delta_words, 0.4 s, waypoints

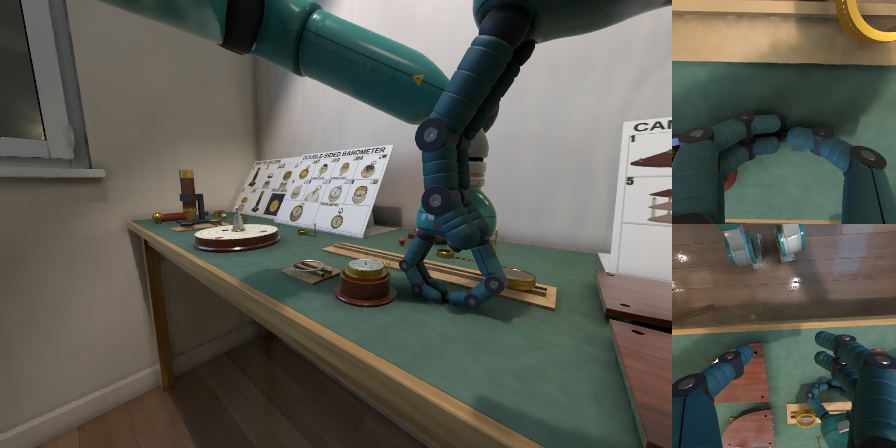R 104 20 111, 0 100 0, -74 0 67, 63, tips 0 -40 145, 12 39 146, -12 39 147. L 144 154 303, 0 100 0, 72 0 -70, 6, tips 0 12 130, 12 -11 131, -12 -11 131. Base. Camera 154, 0 17 99, 100 0 0

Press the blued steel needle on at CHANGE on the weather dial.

R right 0 open 1t500499500i500501500m500500500 L down 1 close 6t500494500i500506500m500506500
